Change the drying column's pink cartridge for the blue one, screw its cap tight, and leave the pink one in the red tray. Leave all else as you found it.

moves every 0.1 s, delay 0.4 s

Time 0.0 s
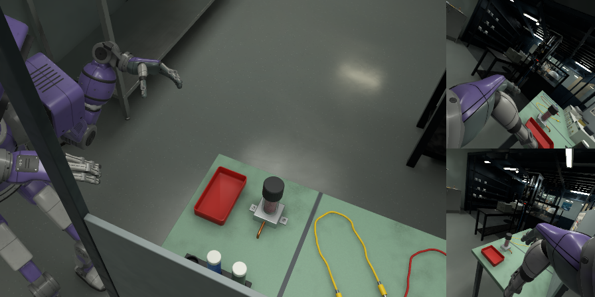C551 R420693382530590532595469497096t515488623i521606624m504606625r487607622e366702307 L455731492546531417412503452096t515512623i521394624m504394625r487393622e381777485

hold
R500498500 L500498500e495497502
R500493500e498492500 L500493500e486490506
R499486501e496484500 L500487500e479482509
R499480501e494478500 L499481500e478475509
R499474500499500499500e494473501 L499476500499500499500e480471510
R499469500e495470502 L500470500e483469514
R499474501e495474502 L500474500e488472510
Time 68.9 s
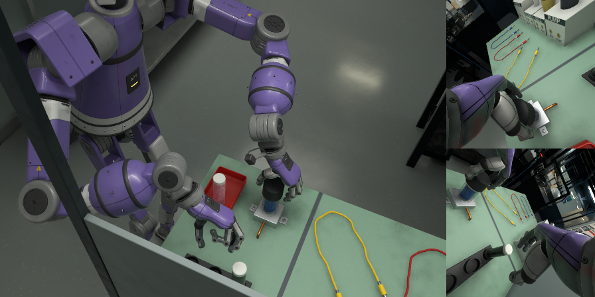C551 R499733362498591460600500493053t515512624i524581626m506581625r490540566e405708374 L538749411475596508408474530070t515496624i521411625m504411625r487411622e533679490

L500500503501461500500t500488500i500512500m500512500r500512500
L500501502501477500500t500489500i500512500m500512500r500512500
L500500501500490500500t500490500i500505500m500499500r500505500
Lt500499500m500501500r500504500
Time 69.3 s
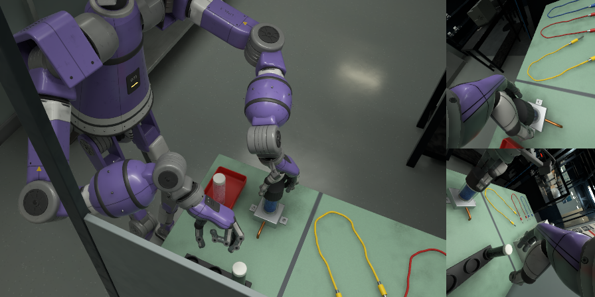C551 R499733361498591460600500493053t515512624i524581626m506581625r490540566e405708373 L539750412477596487416474453069t515495624i521412625m504411625r487411622e529682481

Lt501487499i499507499m500506499r500502500
L499501500t502475495i499516497m500511497
Lt502468492i499519496m500513497r501505499
L499500500500504500500
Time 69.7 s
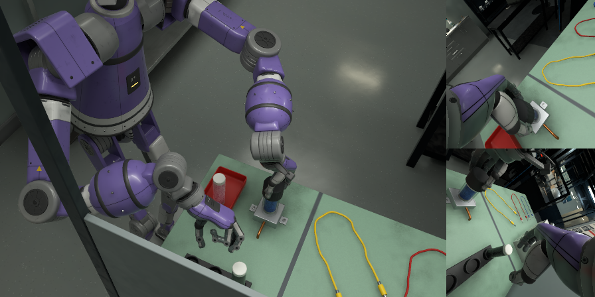C551 R499733361498591460600500493053t515512624i524581626m506581625r490540566e405708373 L540749412482597481432474431054t515488625i521421626m504417626r487423622e526683477

L499500500500514501500t501468492i499521496m500514497
L499501499500527501500r500505499
L498501498500542501500t498468492e511492516
L497501498499553501500
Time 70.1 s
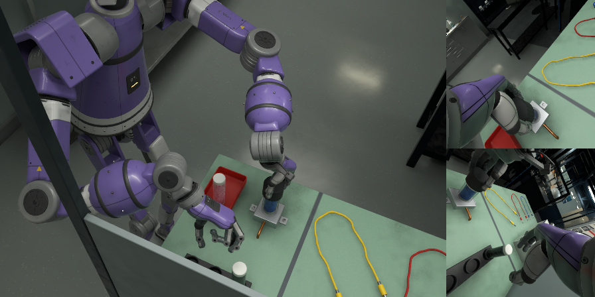C551 R499733361498591460600500493053t515512624i524581626m506581625r490540566e405708373 L539750412482597482432475432050t517485624i521422625m504418625r487425622e526683477

L497501498500558501500
L496501499500560501500e512491524
L496501500500560501500e511491524
L496501501500558501500e509493522
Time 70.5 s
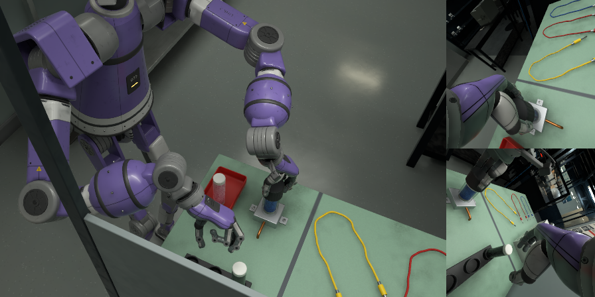C551 R499733361498591460600500493053t515512624i524581626m506581625r490540566e405708373 L539750411476597492409475468050t518485624i521422625m504419625r487426621e528681480

L496501502500560501500t497468492e508496519
L497501502500559501500e506497515
L498501503500557501500
L499501504500556501500
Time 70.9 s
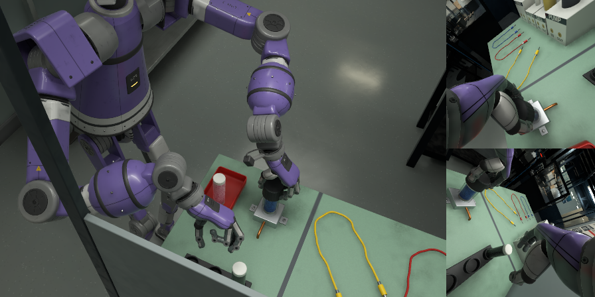C551 R499733361498591460600500493053t515512624i524581626m506581625r490540566e405708373 L537750411478597513415474546050t518485624i521423625m503419625r487426621e533678489

L500501504500556501500
L500501504500555500500t497468492m501513498
L501501504501556500500
L502501504501558500500e491505479
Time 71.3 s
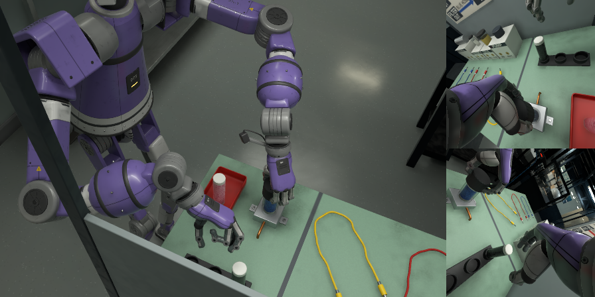C551 R499733362498591460600500493053t515512624i524581626m506581625r490540566e405708373 L536750412494597525476474594050t517486624i521423625m503419625r487426621e535676495

L503501503501560500500e489503474
L503501503500560499500t496467492i499519496r501504500
L504501502500560499500
L504501502501560499500
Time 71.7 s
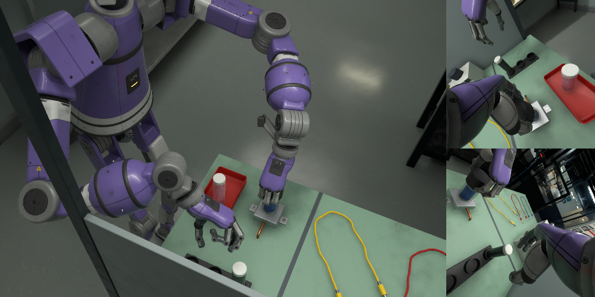C551 R499733362498591460600500493053t515512624i524581626m506581625r490540566e405708373 L536750414513597522549474583050t517486624i521423625m504419625r487426621e534680493

L504501500501560499500e481495465
L505501499501560499500e481493468
L504501499500560499500e483494473
L504501498500557499500t497474494i499516497m500511498e487495481
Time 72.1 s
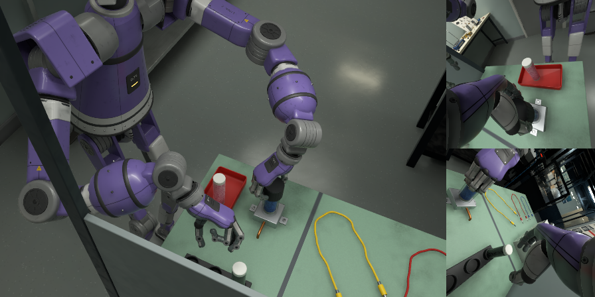C551 R499733362498591460600500493053t515512624i524581626m506581625r490540566e405708373 L537750415525597504595475519050t516486624i521423625m504419625r487426622e530681483

L503501497500548499500t498490499i500506500m500504500r500502500e491495487
L501501497500537499500t500501500i500499500m500499500r500499500
L500500497500521499500t500501500i500499500r500498500
L499501498500509499500t499501500i500498500m500498500r500498500
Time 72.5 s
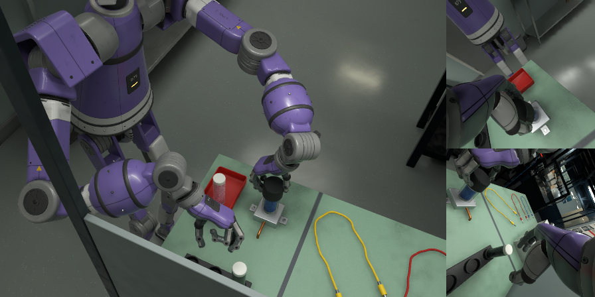C551 R499733362498591460600500493053t515512624i524581626m506581625r490540566e405708373 L539750415520597484577475442050t516486624i521423625m504419626r487426622e524680472

Lt498501500i500498500m500498500r500497500
Lt498505500i500495500m500495500r500494500
Lt498509500i499490500m500491500r500487500
Lt498507500m500494500
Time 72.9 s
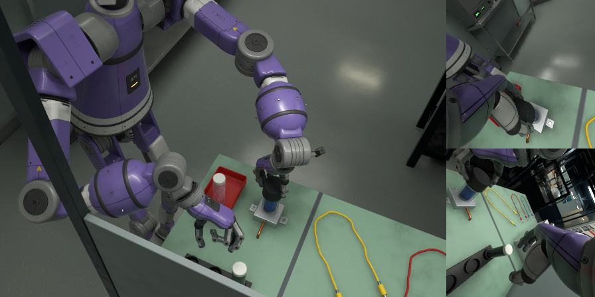C551 R499733362498591460600500493053t515512624i524581626m506581625r490540566e405708373 L539750415511597478545475414055t518489624i522421626m504417626r487424622e521678468

Lt499503500i499495500m500498500
L500499500500491500500t499499500i500500499m500502500
L500499500500477500500i500501500
L499499500500461500500
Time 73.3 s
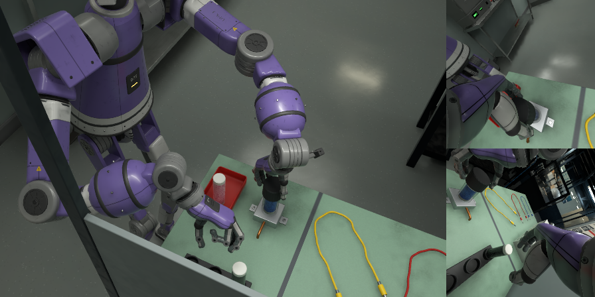C551 R499733361498591460600500493053t515512624i524581626m506581625r490540566e405708373 L539750414512597477544475414069t516495625i521413626m504410626r487415622e521678468

L497500499500448500500
L497500499500440500500e513503519
L496501499500439500500
L497500498500439500500
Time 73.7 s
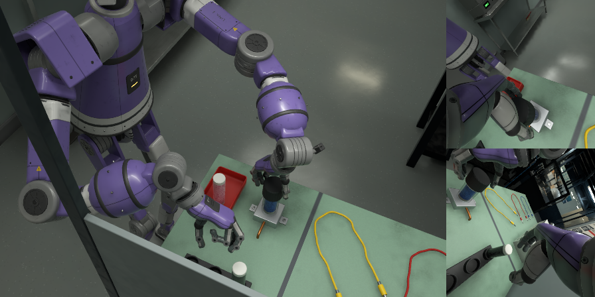C551 R499733361498591460600500493053t515512624i524581626m506581625r490540566e405708373 L539750414516597480561474425070t515496625i521411625m504411626r487411622e521679468

L497500497500437500500e518502533
L498500496499438500500
L499500496499438500500
L500500497499440500500e512493527
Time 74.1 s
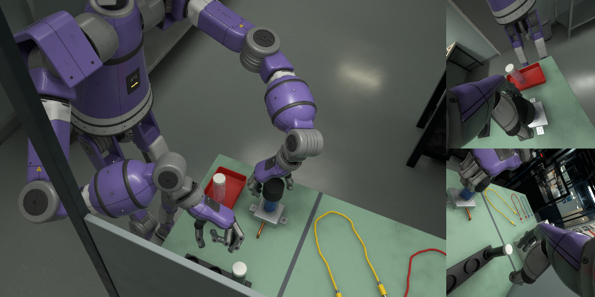C551 R499733361498591460600500493053t515512624i524581626m506581625r490540566e405708373 L538750414526597499596474496069t515496625i521411626m504411626r487410622e526680475

L501500497499441500500
L501499496499443500500
L501502497500445501500
L502500497500445500500e501507508
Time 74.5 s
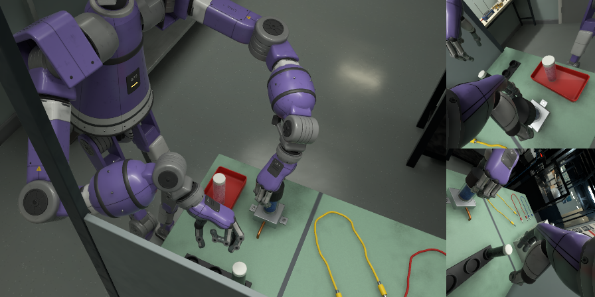C551 R499733361498591460600500493053t515512624i524581626m506581625r490540566e405708373 L537750414517596520564473572069t515496625i521411626m504411626r487410622e532681488

L502500498500444500500e498515504
L503500499500441500500
L504499498499440499500
L504501499500439499500
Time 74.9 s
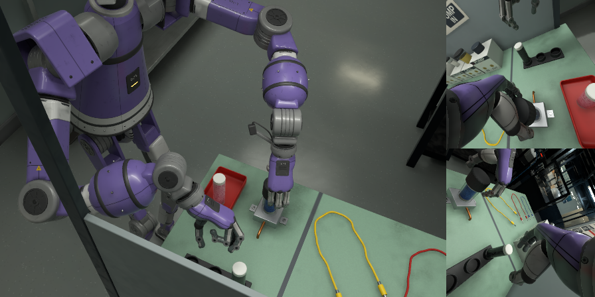C551 R499733362498591460600500493053t515512624i524581626m506581625r490540566e405708374 L537750413498596527492473596069t515496625i521411626m504411626r487410622e535677494

L504501501500438500500e491507479
L503500502501437500500e489506476
L502501503501438500500e488504474
L501501503501441500500t500498500i500502500m500503500r500502500
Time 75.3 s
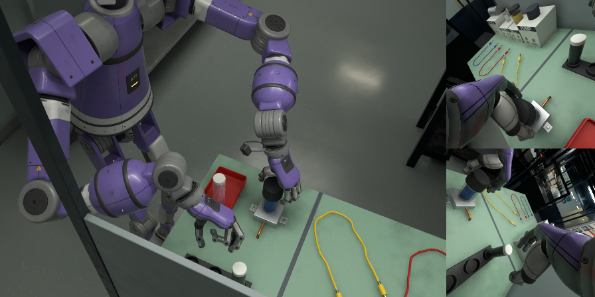C551 R499733362498591460600500493053t515512624i524581626m506581625r490540566e405708374 L537750412479597515423474559069t515496625i521411626m504411626r487410622e534682494

L501500503501449500500t500492500i500507500m500508500r500508500
L500500503501460500500t500489500i500511500m500512500r500511500e489503483
L500501502501477500500t500489500i500511500m500511500r500512500
Lt500499500i500499500m500501499r500504500
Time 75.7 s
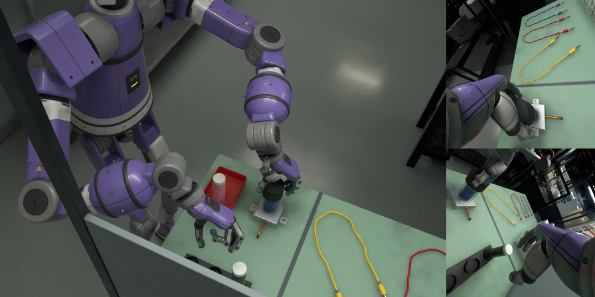C551 R499733362498591460600500493053t515512624i524581626m506581625r490540566e405708373 L539750412474596493406474477069t515496625i521411626m504411626r487410622e530685485

Lt502487498i500503499m500504498
L499500500t503474495i500510498m500507497
L499500500500503500500t503468493i499516497m500511497
L500500500500514500500t502471494m500512498
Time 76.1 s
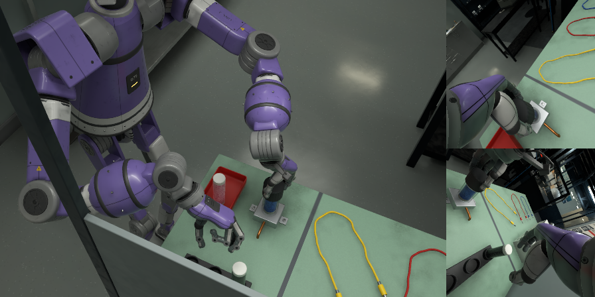C551 R499733361498591460600500493053t515512624i524581626m506581625r490540566e405708373 L540750412481597483428474436054t514489625i521421626m504418626r487423622e526686478

L499501500500528500500t501469493i499519497m501516498r500505500
L499501499500543500500t500469492m501516497
L498501498500554501500t499468492i500519497e514491522
L497501498500561501500m501515497r501505499
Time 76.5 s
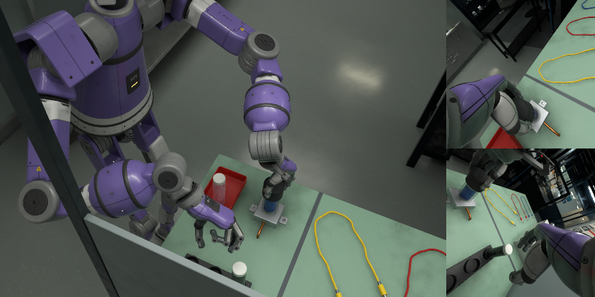C551 R499733361498591460600500493053t515512624i524581626m506581625r490540566e405708373 L539750412480597484425474439051t517485624i521420625m504417625r487422622e525686478

L496501499500563501500
L496501499499562501500e511492524
L496501500499563501500e510492520
L496501501500563501500t497467492e507494516
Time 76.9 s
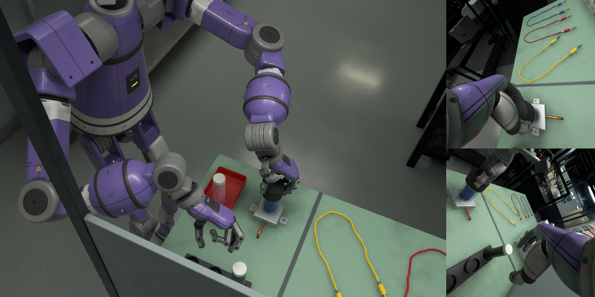C551 R499733361498591460600500493053t515512624i524581626m506581625r490540566e405708373 L538750411474597500403474496050t517486624i521422625m504419625r487425622e529684484

L497501502500560501500e504497510
L498501503500559501500
L498501503500558501500
L499501504500558501500
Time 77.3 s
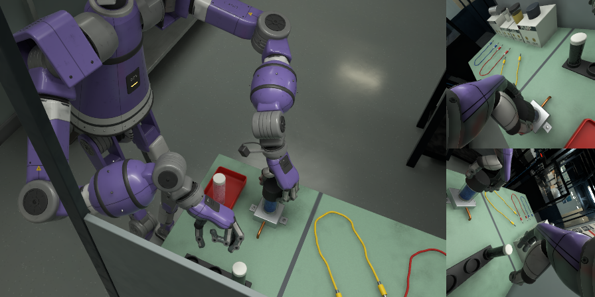C551 R499733362498591460600500493053t515512624i524581626m506581625r490540566e405708373 L537750412483597520436474572050t517486624i522422625m504419625r488426622e534680493

L500501504500557501500
L501501504501558500500
L501501504501561500500
L502501503501562500500e487499468
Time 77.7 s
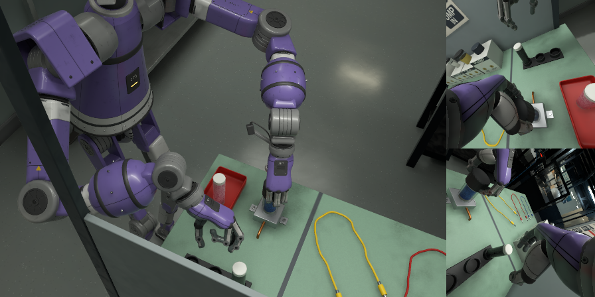C551 R499733362498591460600500493053t515512624i524581626m506581625r490540566e405708373 L536750413503597526510474596050t517486624i522422625m504419625r488426622e535680496

L503501503501564500500t496467491
L503501502500558500500
L503500501500546500500
L502500500501535499500
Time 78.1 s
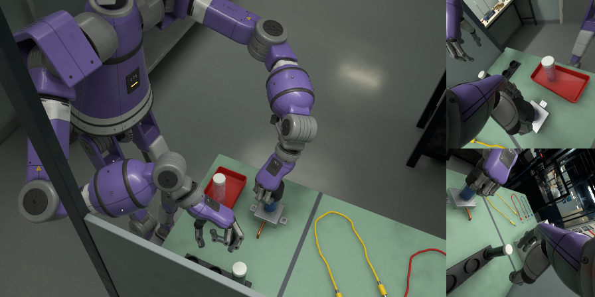C551 R499733362498591460600500493053t515512624i524581626m506581625r490540566e405708374 L536750415521597515578474557050t517486624i522422625m504419625r488426622e532683489

L502500499501529499500
L501500499500525499500
L501500499500522499500
L501501499500518499500t493468492e495495491
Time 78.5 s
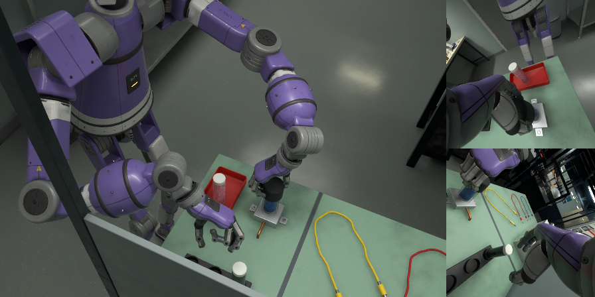C551 R499733362498591460600500493053t515512624i524581626m506581625r490540566e405708373 L538750415525597496596475489050t517486624i522422625m504418625r487426622e527682478

L501501499501515499500
L501500499501512499500t488468492m502515497r501501500
hold
L500501499500504499500t485469491i500519496
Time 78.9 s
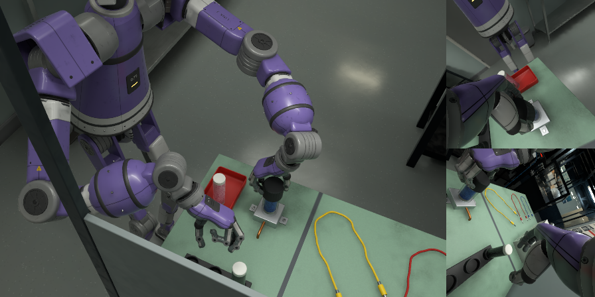C551 R499733362498591460600500493053t515512624i524581626m506581625r490540566e405708373 L538750415522597488588475459050t521485624i521421625m503419625r487427622e524682473

hold
Lt483469491m503515497
Lt495485498i500510499m502508499r501501500
Lt501500500i500500501m499500500r500501500
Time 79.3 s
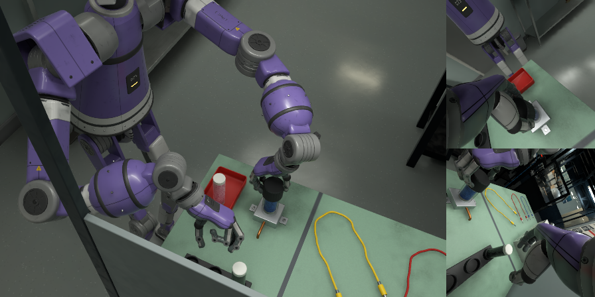C551 R499733362498591460600500493053t515512624i524581626m506581625r490540566e405708373 L538750415521597487583475450048t523484624i521421625m503419626r487427622e522681471

L500501498t500501500i500499500m499499500r500499500
Lt498501500i500499500m499498500r500498500
L501501499t498502500i500498500m500498500r500497500
Lt498502500i500498500m500497500r500496500
Lt495509500i500493500m501493500r500488500
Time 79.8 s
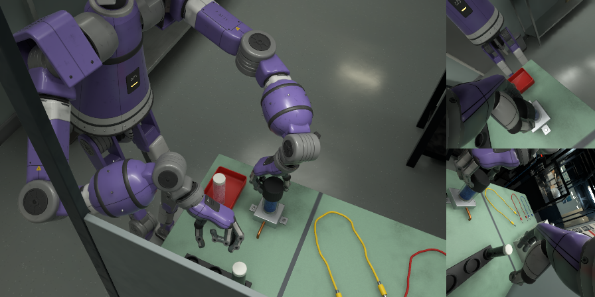C551 R499733362498591460600500493053t515512624i524581626m506581625r490540566e405708373 L538750415521597486583475449050t524485624i520420626m503419626r487427622e523681471

Lt494507500i500493500
Lt494504500i500496500m501498500
Lt496500500i500501500m501503500
L500496500t497506500i500496500m500497500r501493500
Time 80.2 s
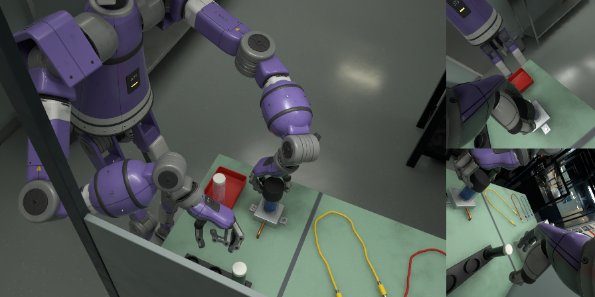C551 R499733362498591460600500493053t515512624i524581626m506581625r490540566e405708373 L538751414521597486581475448055t523487624i520417626m503416626r487424622e522681470

L500489500t498512500i501490500m500490500r501488500
L500479500t499512500i501489500m500489500r501488500
L500469501
L503462509498500500500t500502500
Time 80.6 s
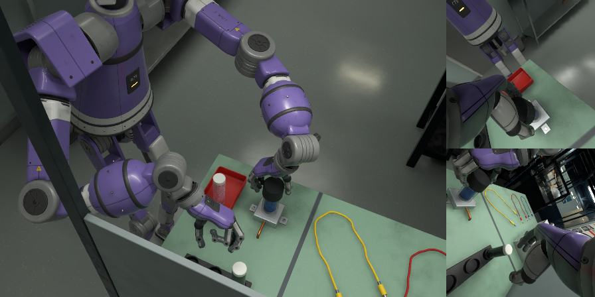C551 R499733361498591460600500493053t515512624i524581626m506581625r490540566e405708373 L538751414521597486581474448066t517493624i520412626m504412626r487414622e522681470

L508462524495500500500e528479542
L512467538492501500500
L515474546490501500500
L513483540491501500500
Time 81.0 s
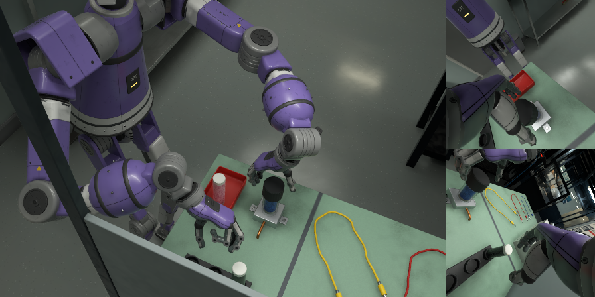C551 R499733361498591460600500493053t515512624i524581626m506581625r490540566e405708373 L538743414522597486581474448090t515506624i521401626m504401626r488401622e524677472

L509489528494501500500
L505494515497500500500
L502498506
L501500501500500501500
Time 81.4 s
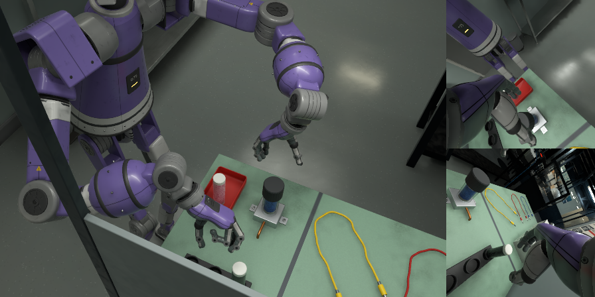C551 R499733362498591460600500493053t515512624i524581626m506581625r490540566e405708373 L542729427522594476580468450090t515506624i521400626m504401626r488400622e536670494

hold
L500500500
hold
hold
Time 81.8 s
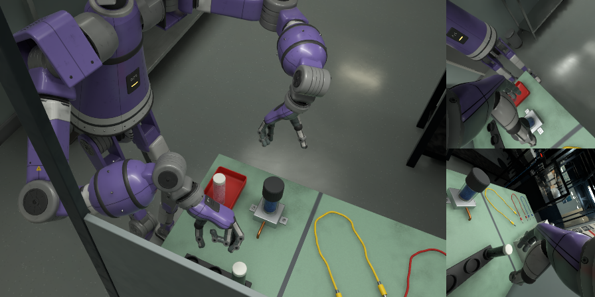C551 R499733361498591460600500493053t515512624i524581626m506581625r490540566e405708373 L545725435523593470580464452090t515506624i521400626m504401626r488400622e538669505

hold
hold
hold
hold
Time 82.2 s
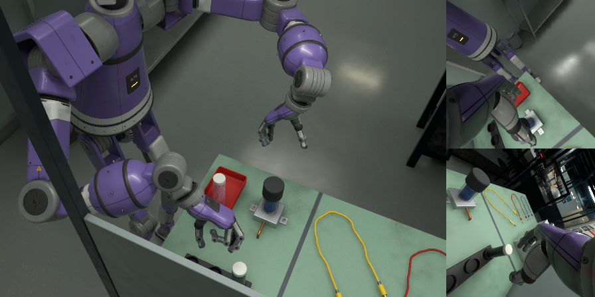C551 R499733361498591460600500493053t515512624i524581626m506581625r490540566e405708373 L545725435522593470580465452090t515506624i521400626m504401626r488400622e538669505

hold
hold
hold
hold
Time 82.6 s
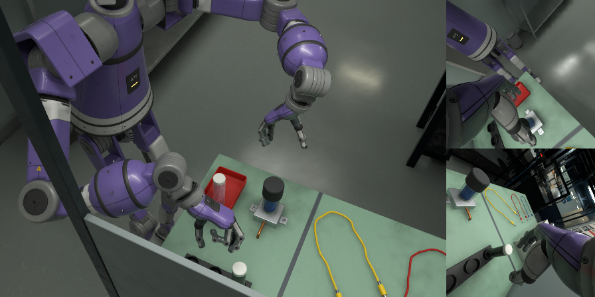C551 R499733361498591460600500493053t515512624i524581626m506581625r490540566e405708373 L545726435522593470580465452090t515506624i521400626m504401626r488400622e538669505

hold
hold
hold
hold
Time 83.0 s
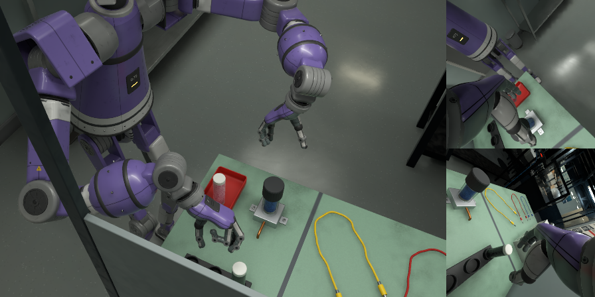C551 R499733361498591460600500493053t515512624i524581626m506581625r490540566e405708373 L545726435522593470580465452090t515506624i521400626m504401626r488400622e538669505

done
